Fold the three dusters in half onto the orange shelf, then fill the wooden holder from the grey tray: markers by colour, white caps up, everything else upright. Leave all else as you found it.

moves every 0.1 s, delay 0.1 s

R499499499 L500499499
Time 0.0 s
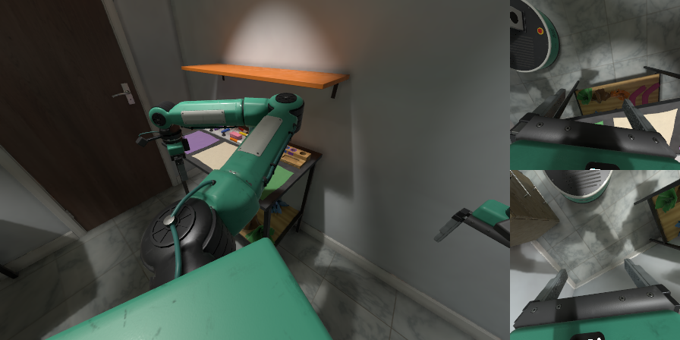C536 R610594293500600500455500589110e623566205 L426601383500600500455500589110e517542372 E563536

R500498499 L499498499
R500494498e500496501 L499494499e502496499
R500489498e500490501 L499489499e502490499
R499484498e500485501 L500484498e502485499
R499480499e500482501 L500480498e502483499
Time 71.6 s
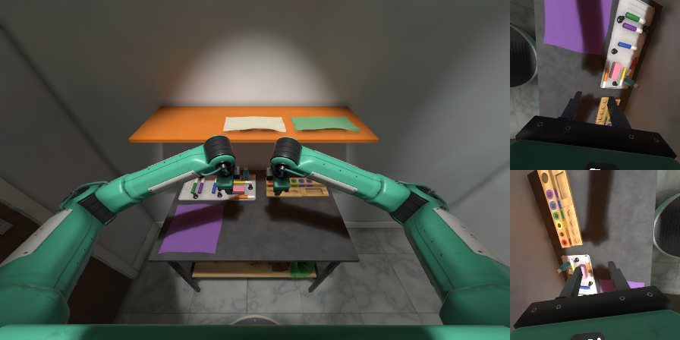C543 R516628356500596528501528404050e602599314 L473627356500596527500473596050e388599313 E500543

R501546495488500500500 L499546495488500500500
R500545494488500500500 L500547496488500500500
R499545494488500500500 L501547496489500500500e507515495
R498543495489500500500 L502546495489500500500
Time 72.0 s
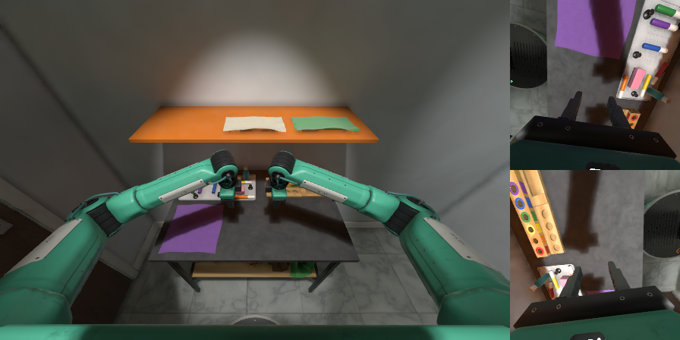C543 R517648354500599510501510401050e600607311 L473647355500599510499490599050e390607310 E500543

R499535496491500500500 L501537495491500500500
R500526498493500500500 L500527497493500500500
R501513499 L500513498
R500504498 L500504498
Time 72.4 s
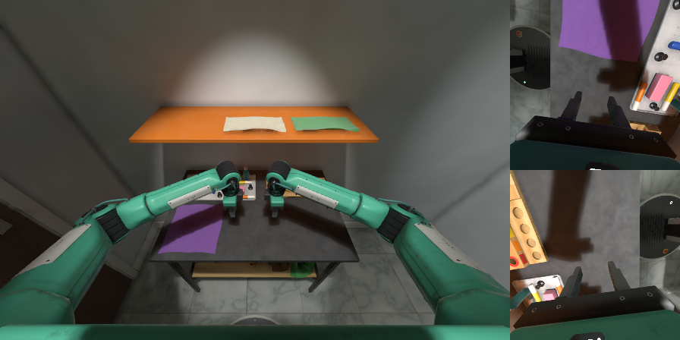C543 R516660354500600500501500400050e598612309 L473660353500600499500501600050e392611308 E500543

hold
hold
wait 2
L500499500
L500499500
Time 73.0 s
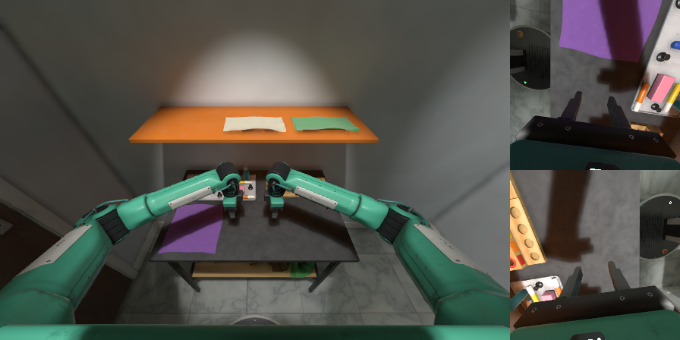C543 R516660353500600500501500400050e598612309 L473660353500600500500500600050e392611308 E500543

hold
hold
B500501500
B500506500
B500517500
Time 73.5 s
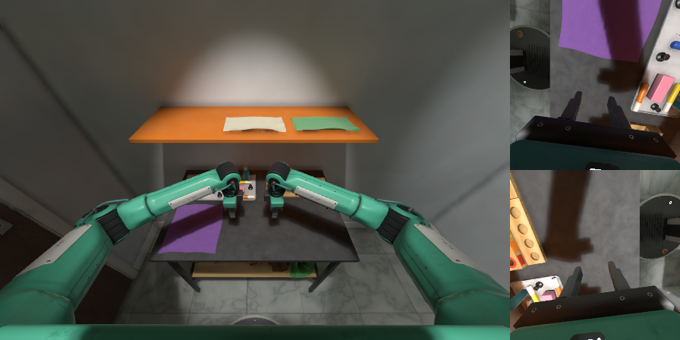C543 R516660353500600500501500400050e597612309 L473660354500600500500500600050e391611308 E500543

B500529501
B500541501
B500551501
B500559501
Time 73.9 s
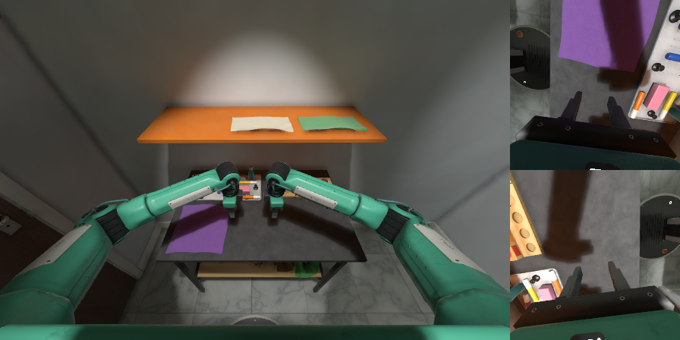C543 R515660353500600500501500400050e594612310 L472660354499600500499500600050e388611308 E500543

B500564501
B499568501
B499568501
B500566501
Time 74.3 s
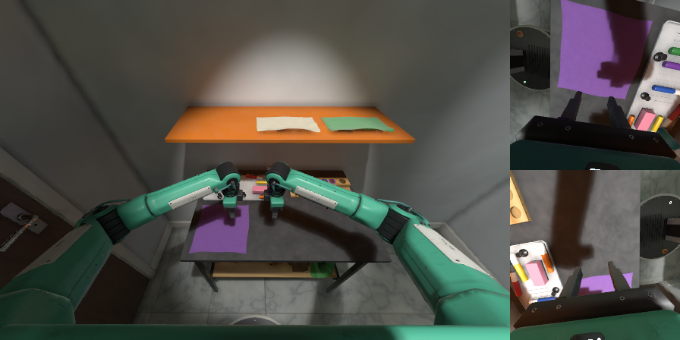C543 R516660353500600500501500400050e594612309 L473660354499600500500500600050e388611308 E500543

B500562501
B500556501
B500547501
B500536500
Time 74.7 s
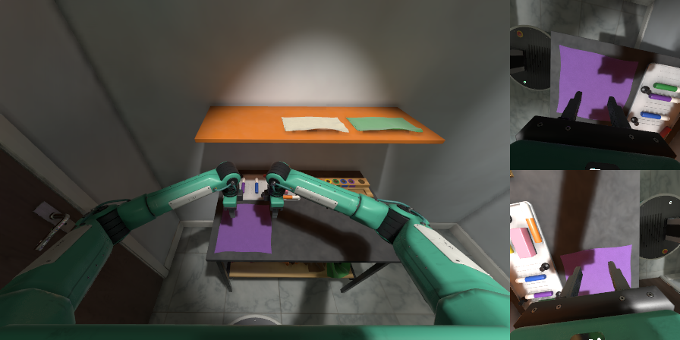C543 R517660353501600500501500400050e597612309 L473660354500600500500500600050e391611308 E500543

B500524500
B500512500
hold
hold
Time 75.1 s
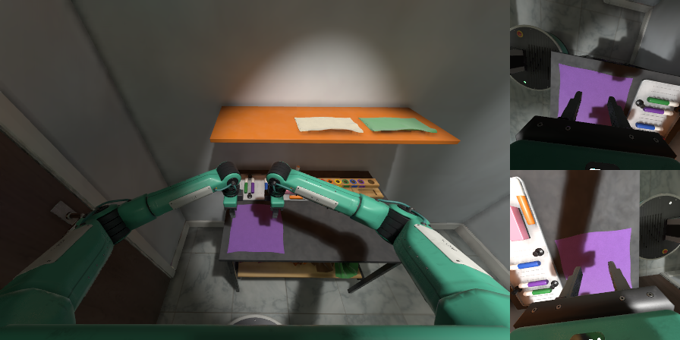C543 R517660353501600500501500400050e599612309 L474660354500600500500500600050e394611308 E500543

hold
hold
hold
hold
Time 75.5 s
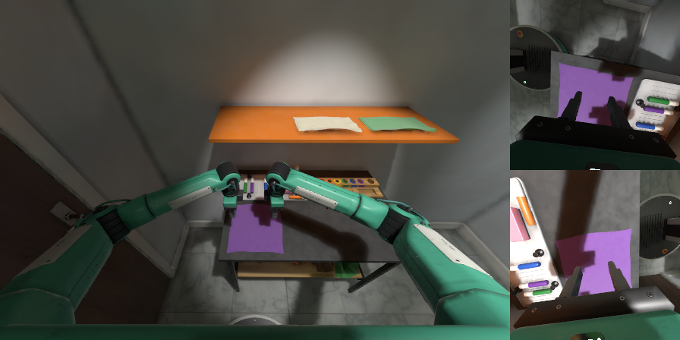C543 R516660353500600500501500400050e598612309 L473660354500600500500500600050e392611308 E500543

hold
hold
R501509499 L501508499
R501519499 L502519500
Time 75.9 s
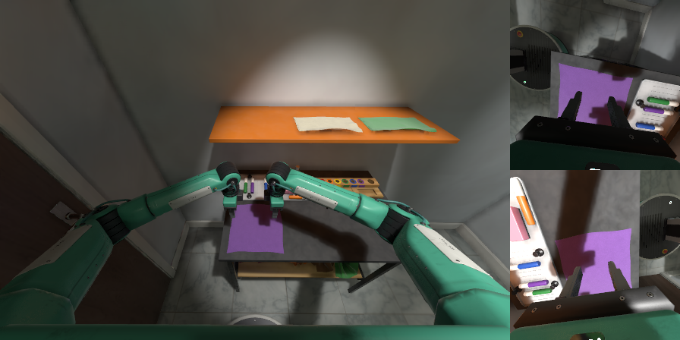C543 R516660354500600500501500400050e598612309 L473660354500600500500500600050e392612308 E500543

R501532500500501500500 L503531501500501500500
R502539501 L505539502
R502544501 L504543501
R502542501 L503542500500501500500
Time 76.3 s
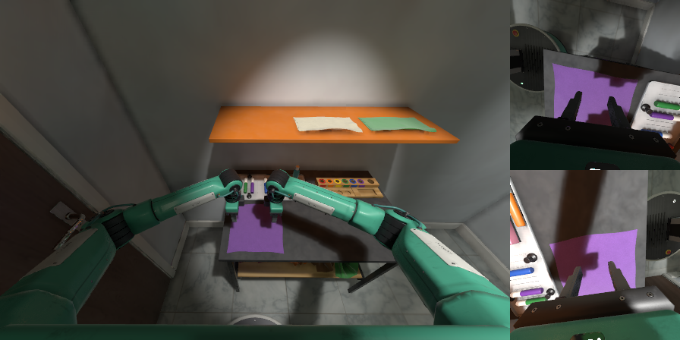C543 R517674354500600500500500400050e597618306 L475674355500600500500500600050e396617306 E500543

R502536500501501500500 L503534499
R502528499 L502527499
R501522499 L502520500
R500518499 L501518501
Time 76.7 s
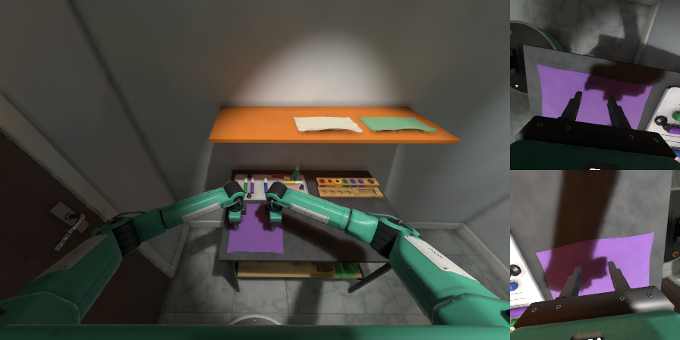C543 R518688354500600500499500400050e595622303 L475688355499600499501501600050e399622304 E500543

R500514499 L500514501
R500509500 L500510500
R500504499
L500501499
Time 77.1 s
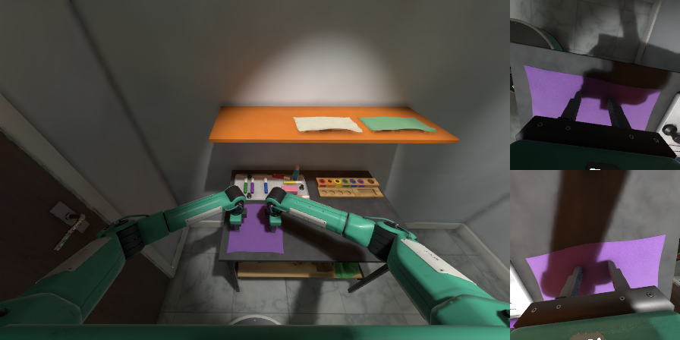C543 R518694354500600500499500400050e593624302 L476694355500600499501501600050e400623303 E500543

L500499499
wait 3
R500500499 L500500499
R500501499 L500501499
R500502499 L500502499
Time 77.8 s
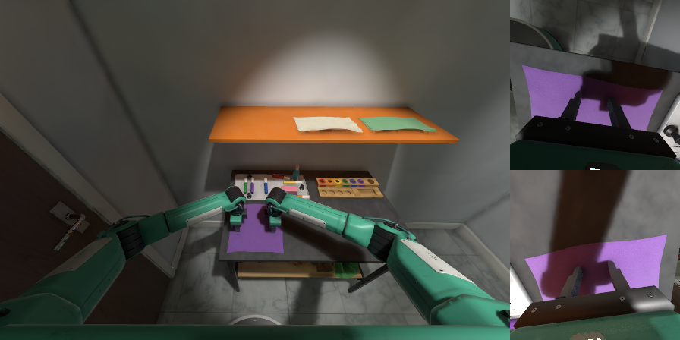C543 R518694355500600500499500400050e594624302 L476694355500600500501500600050e400623303 E500543

L500503499
hold
hold
hold
